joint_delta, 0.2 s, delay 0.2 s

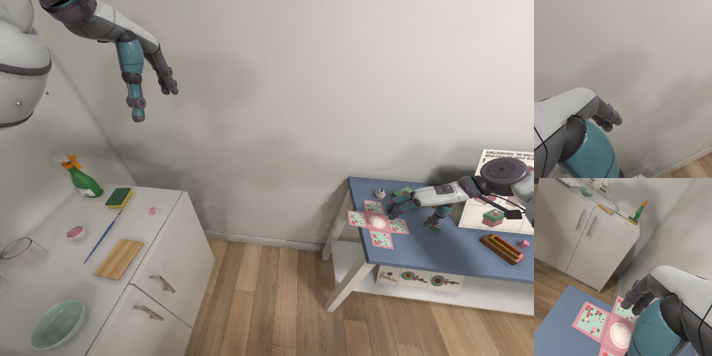R joints 64 72 -54 89 119 -67 -78, 623 -449 101, 2 9 -100, 17 98 9, 95, tips 22 1 153, 30 116 155, 6 117 154. L joints 86 54 -26 125 67 -113 47, 600 290 495, 0 0 -100, -100 0 0, 119, tips 21 14 152, 30 -130 154, 6 -130 154. Torso joints 495. Base. Camera 188 7 666, 72 6 -69, 9 -100 0

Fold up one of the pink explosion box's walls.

R549450479421487444458484t500514500i500491500m500494500 L502501502502503498502500 B500500500
